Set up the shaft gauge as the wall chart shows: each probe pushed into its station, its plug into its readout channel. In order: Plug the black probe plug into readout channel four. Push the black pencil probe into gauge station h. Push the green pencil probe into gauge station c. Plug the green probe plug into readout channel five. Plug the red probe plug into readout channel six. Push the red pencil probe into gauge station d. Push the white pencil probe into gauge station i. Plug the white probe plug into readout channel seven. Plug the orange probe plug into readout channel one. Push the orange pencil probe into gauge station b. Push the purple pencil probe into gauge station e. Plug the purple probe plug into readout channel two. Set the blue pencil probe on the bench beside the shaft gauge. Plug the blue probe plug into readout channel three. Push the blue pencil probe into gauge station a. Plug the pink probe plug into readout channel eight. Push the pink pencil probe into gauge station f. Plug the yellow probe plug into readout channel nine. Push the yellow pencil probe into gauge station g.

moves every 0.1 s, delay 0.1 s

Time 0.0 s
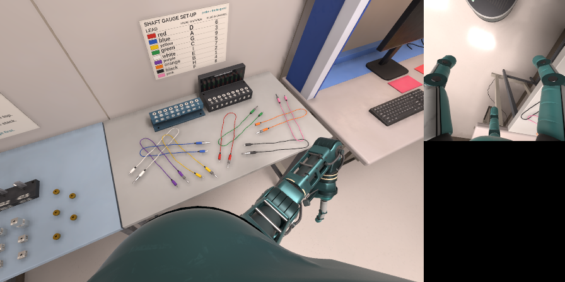C556 R590686311500600500480500598148t500416653i573542653m427542653e538626283

hold
R501498502501499499500t500506500i495497500m505497500
R504496506504498497500t500512500i490494500m510494500
R496506506505501497500t500511500i490494500m510494500
R481522502505505499500t500508500i491495500m509495500
R469533498505509501500t500506500i491495500m509495500
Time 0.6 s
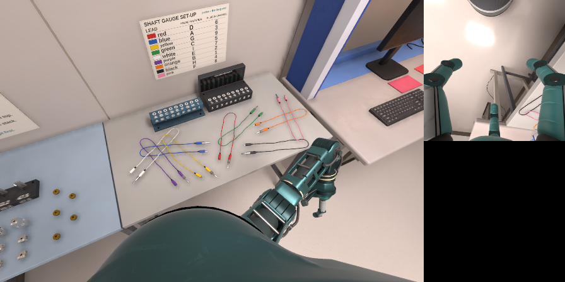C556 R589688313503600505481495598127t500428653i562536653m438536653e537628282

R463537495504511503500t500505500i491495500m509495500
R461538493503512504500t500506500i491495500m509495500
R460537492503512504500t500507500i491495500m509495500
R459535491502513504500t500508500i490494500m510494500
R457532490501514504500t500508500i490494500m510494500
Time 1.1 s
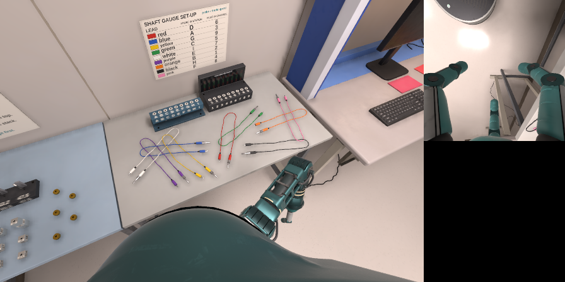C556 R566710309499599512505489599096t500439653i547527653m453527653e523639272

R455530490501514505500t500508500i490494500m510494500
R454528490501514505500t500508500i490494500m510494500
R453525490500515505500t500508500i489494500m511494500
R451522491499516505500t500510500i489494500m511494500
R449517493499516505500t500512500i489493500m511494500
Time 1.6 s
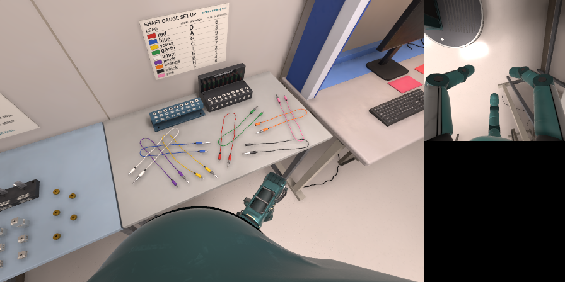C556 R540724304495599512534490594063t500453653i531518653m469518653e512645263

R448514494499516505500t500512500i489494500m511494500
R447510495499516506500t500513499i494497499m505497499
R446506495498517507500t500513499i495497499m505497499
R448501494497517508500t500507499i498499499m502499499
R450498492496516509500t500507497i487493495m513492495
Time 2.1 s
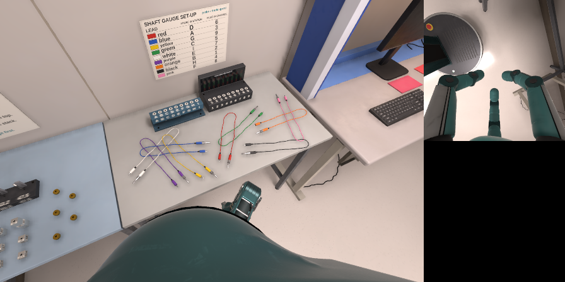C556 R511729301488599511562499578034t500472652i521512652m479512652e502648253

R452495491495515510500t500501500i499500500m501499500
R455492490494515511500t500502501
R458489489493514511500
R460487489492513511500i501501501m499501501
R463484489491513512500t500509496i488493494m512493494
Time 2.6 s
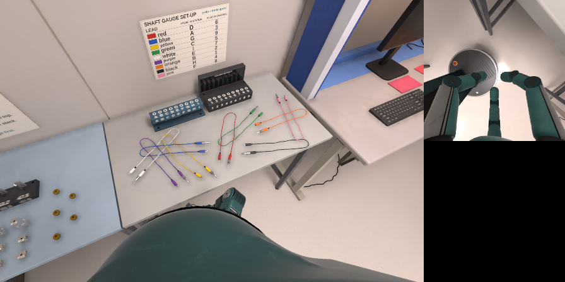C556 R486724294473596503579521557030t500475652i519511652m481511652e497648244

R466481490491513512500t500502500i501500500m499500500
R469479490490512513500
R471477490490511513500m493504503
R473475491490510513500
R475474491489509513500
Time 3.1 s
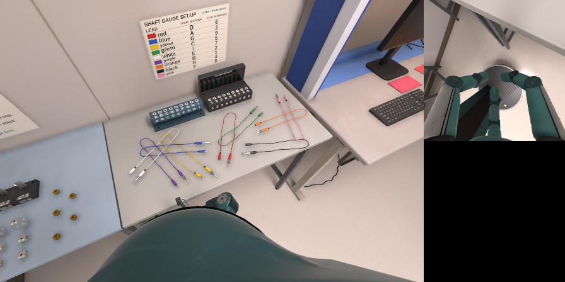C556 R469712288452587494582548533029t500477652i520511652m480511652e495648238

R479474491489508513500
R483476492491507512500
R487480493493505510500
R491485495494503507500
R494489496495502505500
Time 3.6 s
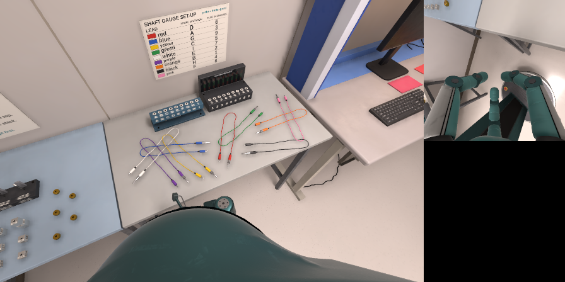C556 R460700284436576487574565516029t500477652i520512652m480512652e494648234

R496493497497502504500
R498496499
hold
R500500500
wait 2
B500500498
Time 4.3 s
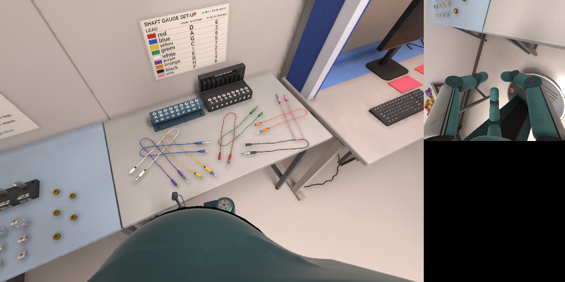C556 R458697283432572486571569512029t500477652i520512652m480512652e494648233

B500500492
B500500484
B500500476
B500500468
B500500461
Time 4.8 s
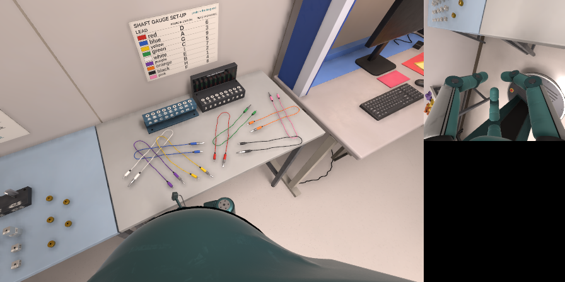C556 R458697283432572486571569512029t500477652i520512652m480512652e494648233

B500500454
B500500448
B500500442
R501500500 B500500437
B500500431
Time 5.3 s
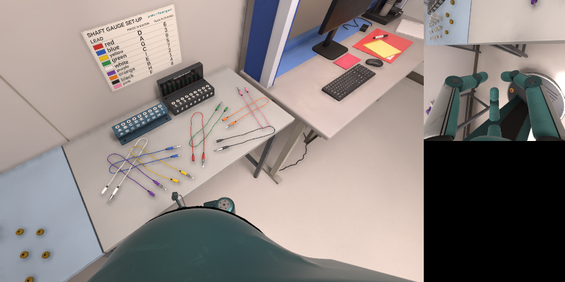C556 R458697283432572486571569512029t500477652i520512652m480512652e494648233

B500500427
B500500424
B500500421
B500500419
B500500417
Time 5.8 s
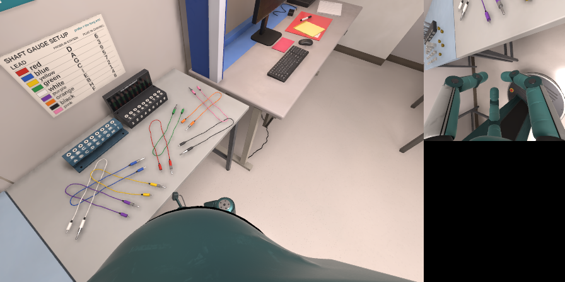C556 R459698283432572486571569512029t500477652i520512652m480512652e494648233

R500500501 B500500417
B500500417
R500500500 B500500418
B500500419
B500500421
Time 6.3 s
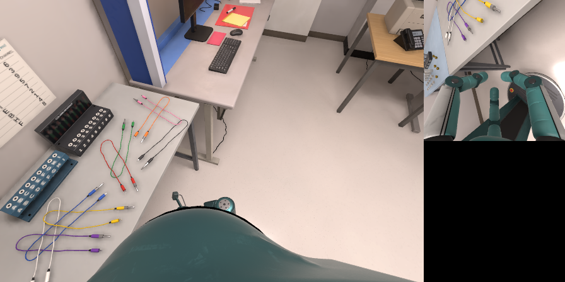C557 R459698283432572486571569512029t500477652i520512652m480512652e494648233

B500500425
B500500429
B500500434
B500500439
B500500445
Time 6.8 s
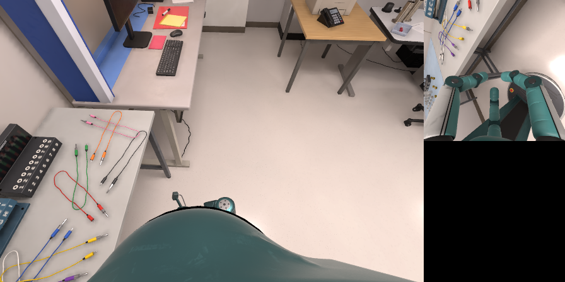C557 R458698283432572486571569512029t500477652i520512652m480512652e494648233

B500500450
B500500457
B500500464
R499500500 B500500472
B500500480
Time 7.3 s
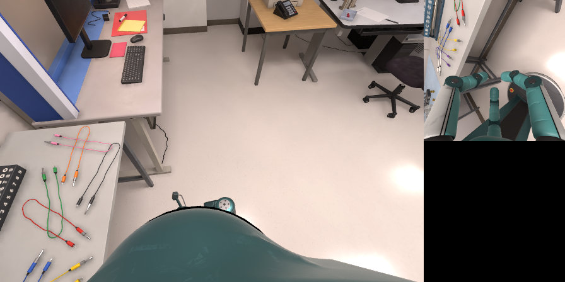C556 R458698283432572486571569512029t500477652i520512652m480512652e494648233

B500500487
R500500499
B504500504
B512500515
B522500525
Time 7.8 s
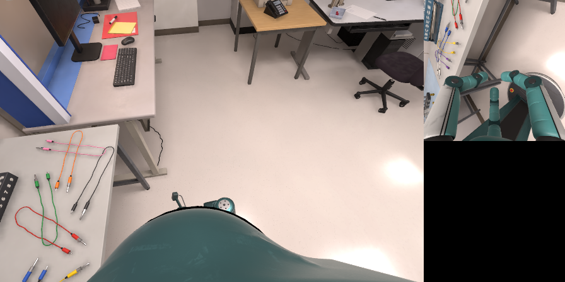C556 R458697284432572486571569512029t500477652i520512652m480512652e493648234

R499501503499500500500 B530501534
R498501504 B538501543
B545502549
B552503557
B557503563
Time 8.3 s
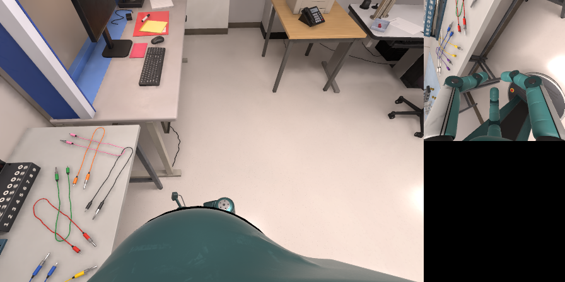C556 R458697283432572486571569511029t500477652i520512652m480512652e493648233

B562504567
B566504572
B568505574
B569505576
B570505576
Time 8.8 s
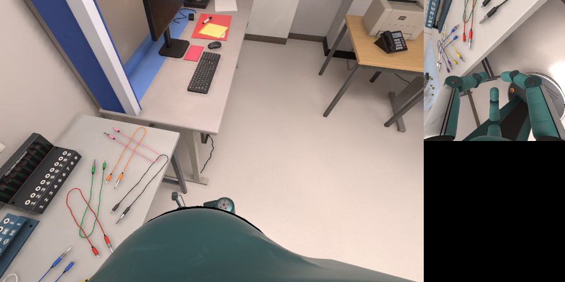C557 R458697283432572485571569511029t500477652i520512652m480512652e493648232

B569505574
B567505572
B564504568
B560504564
B554504559
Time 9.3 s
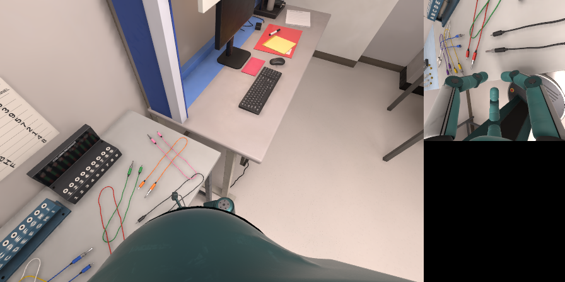C557 R458698283432572485571569511029t500477652i520512652m480512652e494648232

B548503552
B541502543
B534502535
B525501527
B517501517
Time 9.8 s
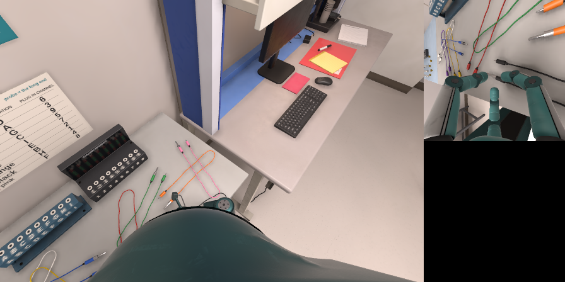C557 R458698283432572485571569511029t500477652i520512652m480512652e494648232

B508501509
R501499498
hold
hold
hold
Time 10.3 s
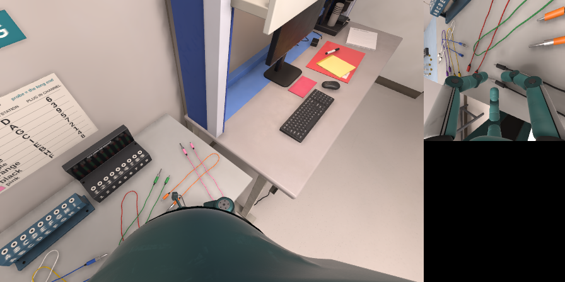C556 R458697283432572486571569511029t500477652i520512652m480512652e494648234

hold
hold
hold
hold
R500501499 B500500500
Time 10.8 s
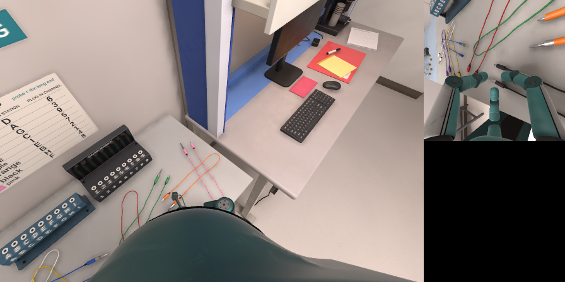C556 R458697283432572485571569511029t500477652i520512652m480512652e494648233

R499504500
R498506501
R498507502
R498507501500499500500
R498506500
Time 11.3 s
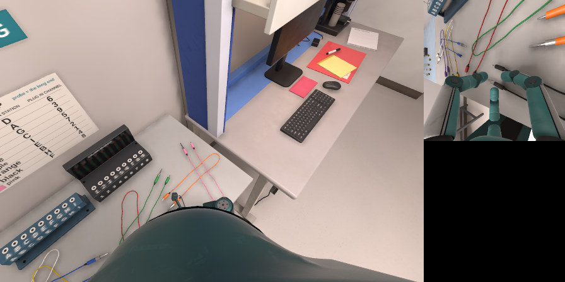C557 R457701283432572485571569512029t500477652i520512652m480512652e494648234

R498505500
R499504501
R499503501
hold
hold
